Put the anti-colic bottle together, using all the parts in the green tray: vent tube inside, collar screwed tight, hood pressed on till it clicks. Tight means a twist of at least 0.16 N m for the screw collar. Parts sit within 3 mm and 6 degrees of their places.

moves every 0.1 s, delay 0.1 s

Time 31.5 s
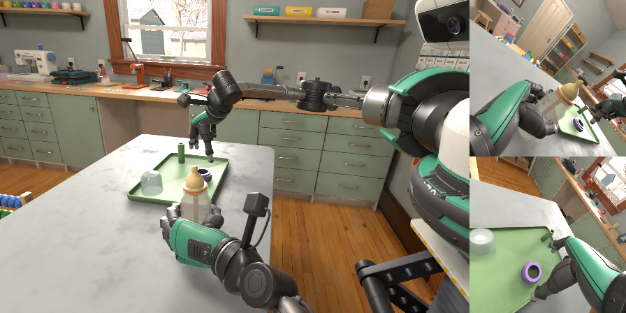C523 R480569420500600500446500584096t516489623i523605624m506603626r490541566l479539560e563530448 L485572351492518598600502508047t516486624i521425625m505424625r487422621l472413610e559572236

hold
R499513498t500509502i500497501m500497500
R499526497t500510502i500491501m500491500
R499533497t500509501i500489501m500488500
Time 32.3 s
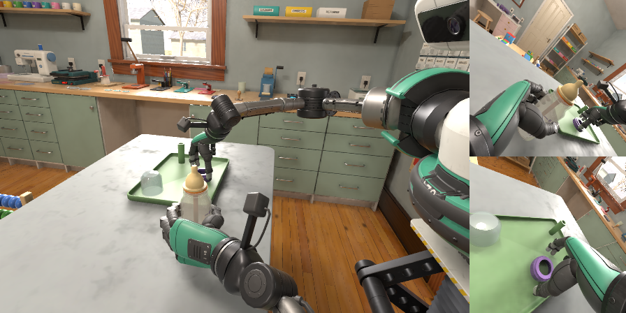C523 R480583419500600500446500584079t515500625i523594625m506593625r490541566l479539560e563535447 L485572351492518598600502508047t516486624i521425625m505424625r487422621l472413610e559572236

Rt500503500i500499500m500498500r500500499l500500499
Rt500511500i499494500m500494500r500500498l500500499
Rt500494499i500502499m500503500r500500501l500500501
Rt500498500i500500499m500498500
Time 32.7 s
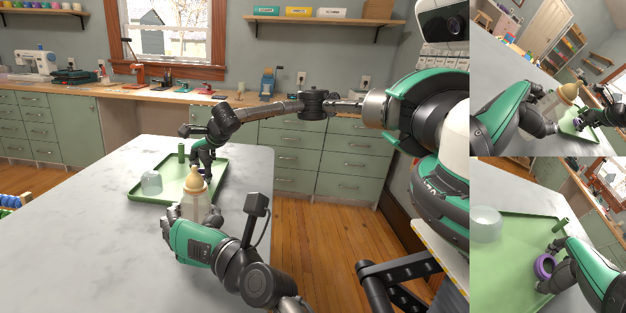C523 R480586418500600500446500584066t515508625i524589626m506588625r490540565l479539558e563536447 L485572351492518598600502508047t516486624i521425625m505424625r487422621l472413610e559572236

Rt500502500i500496500m500495500
R500500500t500503500m500495500
Ri500494500m500495500
Rt500502500i500495500m500495500
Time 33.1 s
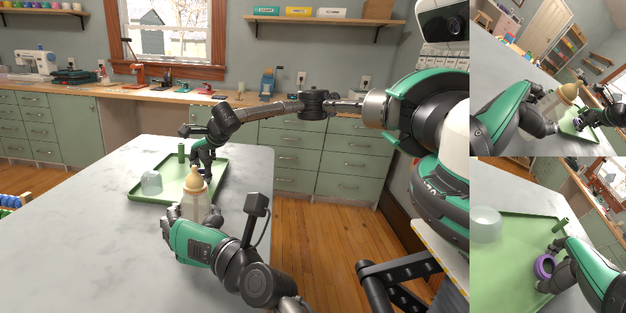C523 R480586418500600500446500584061t515509625i523586626m506584625r490540566l478539559e563536447 L485572351492518598600502508047t516486624i521425625m505424625r487422621l472413610e559572236

Ri500495500m500495500
Rt500503500i500495500m500495500
Rt500498500i500495500m500499500
Ri500495500
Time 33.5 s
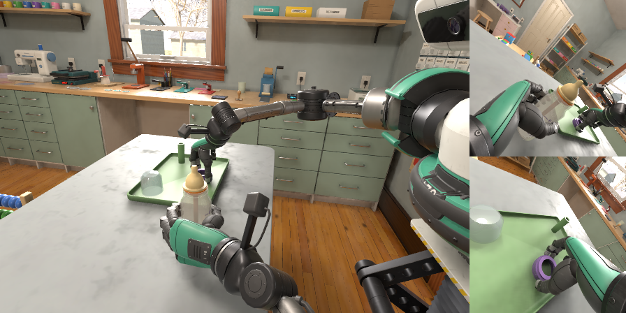C523 R480586418500600500446500584054t516510625i523579625m506579626r490540566l478539559e563536447 L485572351492518598600502508047t516486624i521425625m505424625r487422621l472413610e559572236

Ri500495500
Rt500503500i500499500m500498500
R500499500t500512499i500497499m500494498r500500498l501500498
R500497500t501520498i499493499m500491498r500500497
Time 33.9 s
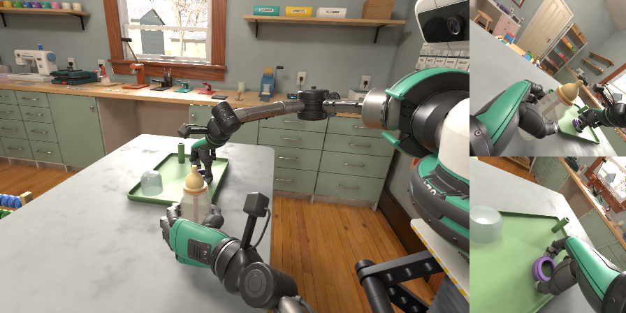C523 R480586418500600500446500584054t515508625i524576626m506578626r490540566l479539559e563536447 L485572351492518598600502508047t516486624i521425625m505424625r487422621l472413610e559572236

R500489500t501520498i499491499m500491498l501500497
R501481500t501521497i499488498m500488497r500500497
R501476500t501521497r500500497l500500497
R500476501r500500497
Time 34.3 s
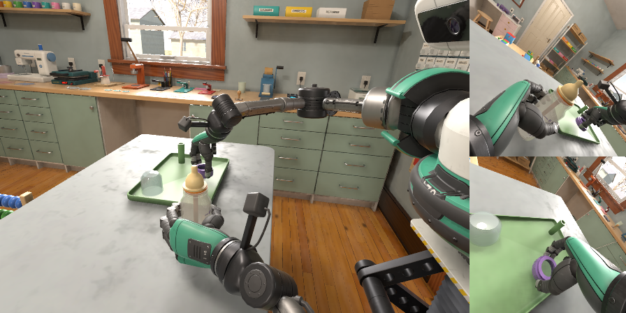C523 R480581418500600500445500584050t516511625i524575625m506577625r490540562l479539556e563535448 L485572351492518598600502508047t516486624i521425625m505424625r487422621l472413610e559572236

R500485501r500500497l500501498
Rr500500497l500501498
R500500500
Rr499501498l500501498
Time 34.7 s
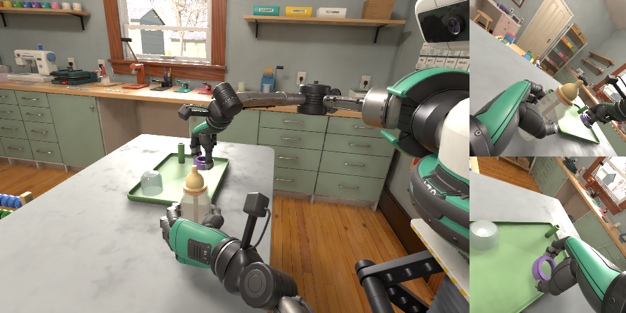C523 R480575419500600500445500584050t516510624i524575625m506577625r491540558l479540553e563532448 L485572351492518598600502508047t516486624i521425625m505424625r487422621l472413610e559572236

R499498499500499500500
R500489496500493500500
R502479490500485500500r500501499l500501499
R503473480500477500500
R503471470500471500500
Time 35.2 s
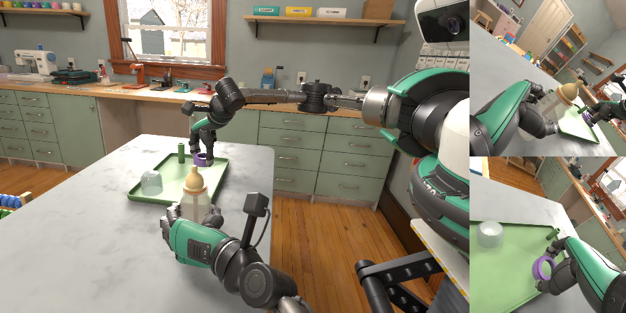C523 R480571416500600500437500577050t516510624i524575625m506577625r490541557l478541551e565531449 L485572351492518598600502508047t516486624i521425625m505424625r487422621l472413610e559572236

R502472461500469500500t501522497m500489498r500502499
R502474456500469500500
R502474454500470500500 Lt500465491m499514496r501505499
R503471454499470500500
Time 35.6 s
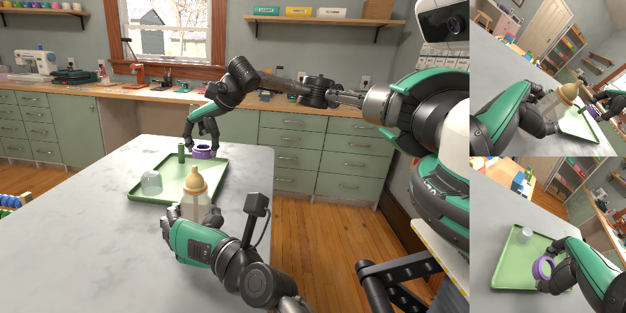C523 R482559401500600500409500543050t516510625i524575625m506577625r490543556l478542551e565527449 L485572351492518598600502508047t516486624i521425625m505424625r487422621l472413610e559572236

R502471455499469500500
R501472456499469500500
R501476456500470500500
R502479455500470500500
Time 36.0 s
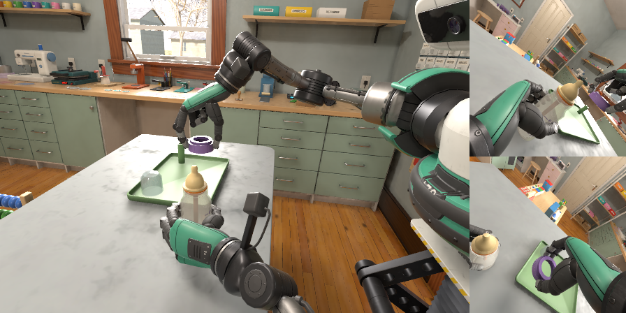C523 R483547381500600500400500498050t516510625i524575625m506577626r490543556l478542551e560523445 L485571351492518598600502508047t516486624i521425625m504424625r488422621l473413610e559572236

R501485452499469500500
R500492451499470500500
R501501454499473500500
R502508462499477500500
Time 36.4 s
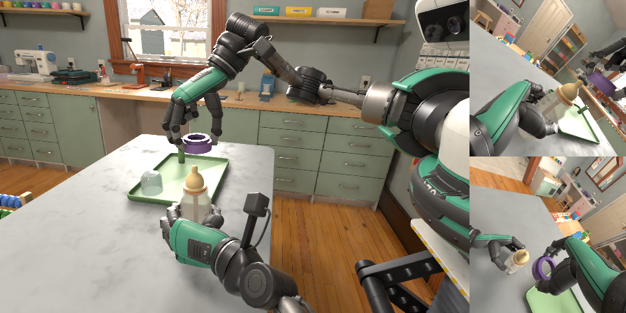C523 R483540361500600500411500454050t516511625i524575625m506577626r490543556l478542551e552522436 L485571351492518598600502508047t516486624i521425625m504424625r488422621l473413610e559572236

R501516477499486500500e494506492
R500522491500495500500
R500523500
R501520502
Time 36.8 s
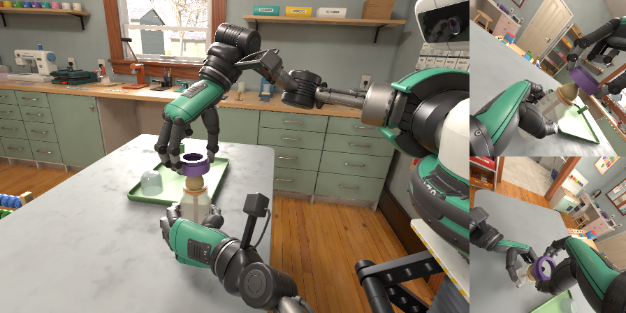C523 R484546349500600500424500435050t516511625i524575625m506577626r490543556l478542551e548524431 L485572351492518598600502508047t516486624i521425625m504424625r488422621l473413610e559572236

R501511502
R500504500
hold
hold
